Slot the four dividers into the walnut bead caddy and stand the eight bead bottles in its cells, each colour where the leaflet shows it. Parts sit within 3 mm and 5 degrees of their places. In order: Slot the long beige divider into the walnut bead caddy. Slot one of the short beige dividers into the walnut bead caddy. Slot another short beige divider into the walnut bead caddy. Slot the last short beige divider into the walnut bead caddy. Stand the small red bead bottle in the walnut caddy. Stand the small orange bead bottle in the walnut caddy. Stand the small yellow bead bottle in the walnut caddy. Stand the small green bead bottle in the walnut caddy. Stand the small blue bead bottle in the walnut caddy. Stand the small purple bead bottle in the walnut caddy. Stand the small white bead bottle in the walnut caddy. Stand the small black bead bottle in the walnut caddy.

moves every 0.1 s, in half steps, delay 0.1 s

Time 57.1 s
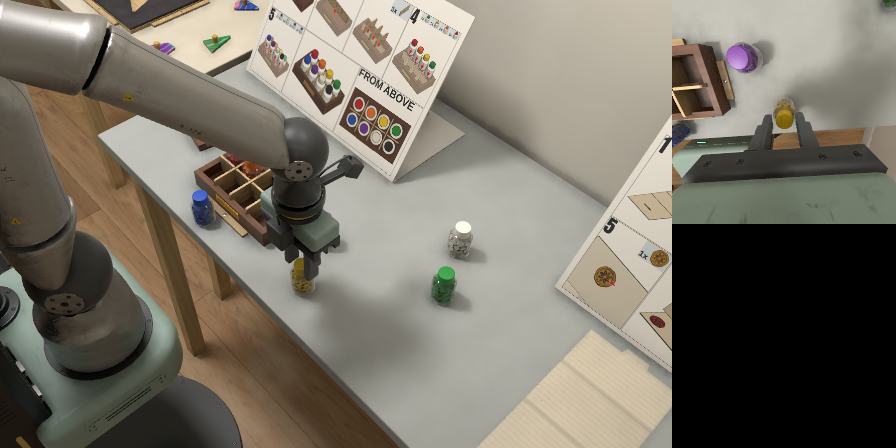C550 R488692393500600500568500426032e410588384

R500500500500500500467
hold
hold
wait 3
R500478500
R498454505
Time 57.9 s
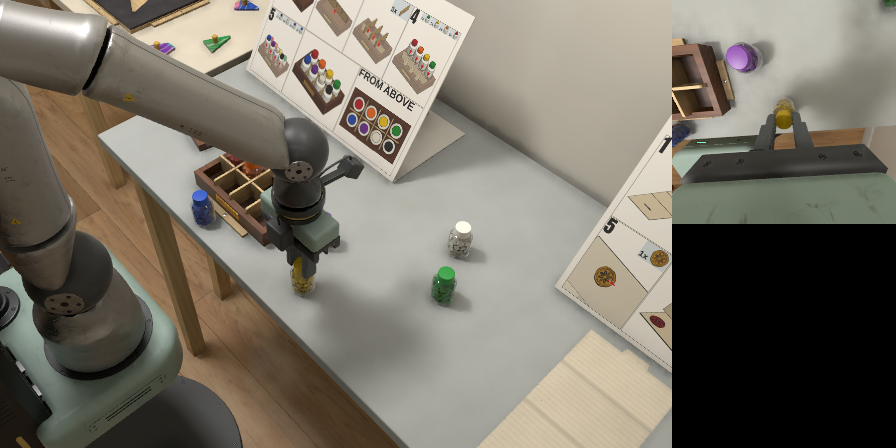C550 R488692393500600500568500426023e410588384

R490436526
R484430550
R474450576e469502506
R468478595
R465496601
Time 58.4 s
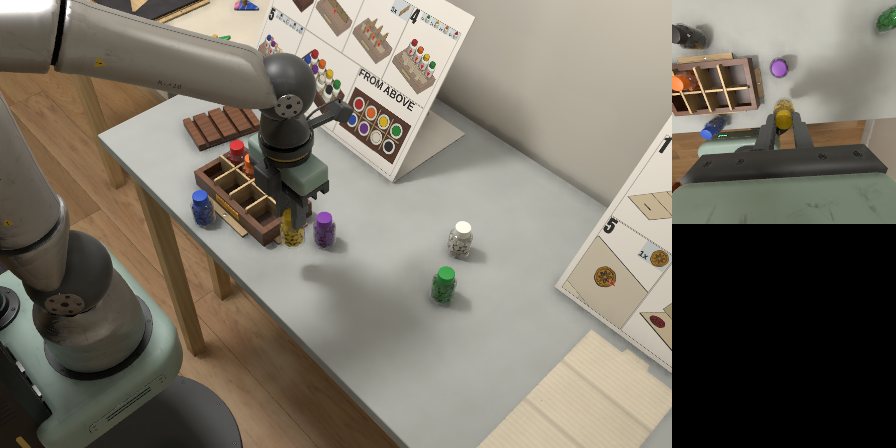C550 R483677406500600500568500426023e401588383

R465500601
R466502599
R467504591
R477508569
R486512546
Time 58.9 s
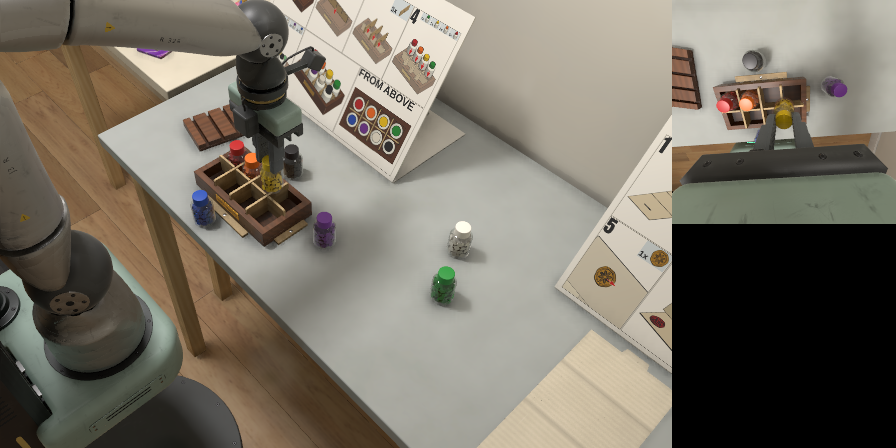C550 R474677433500600500568500426023e403588385

R492514523
R497512507
R499508502
hold
hold
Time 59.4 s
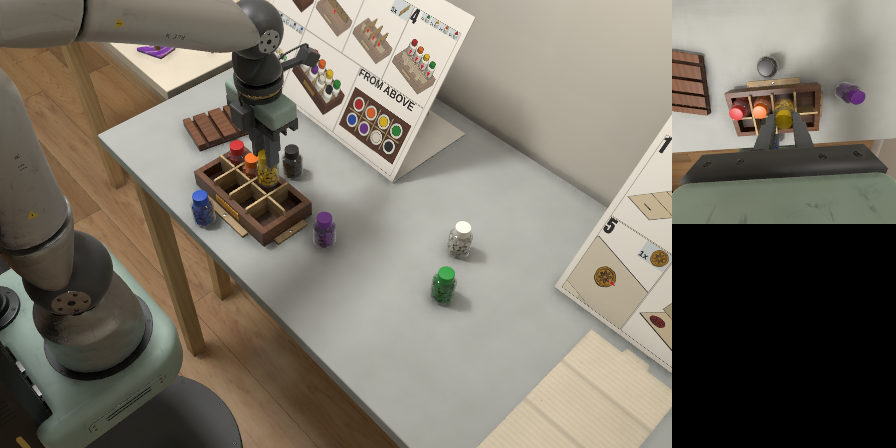C550 R473680437500600500568500426023e406588386

hold
R503504499
R503508499
R500512500
R500516500
R500522500
